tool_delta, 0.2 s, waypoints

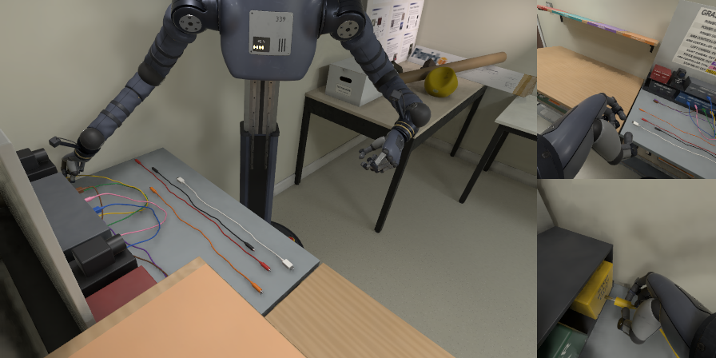R -682 739 932, -23 90 -37, -72 10 69, 3, tips 18 33 106, 19 59 108, 7 44 67, -10 41 60, -21 41 54. L 291 492 773, -76 65 5, 8 1 100, 13, tips 17 -27 107, 17 -67 108, 6 -44 74, -10 -40 66, -21 -39 60. Base. Camera 786, 4 59 81, 100 -6 0

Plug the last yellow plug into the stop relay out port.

R501500500500500500497t500502499i501496498m500500500r501501499l500500499 L500500500500500500501t500500500i500500500m500500500r500500500l500500500 B500500500
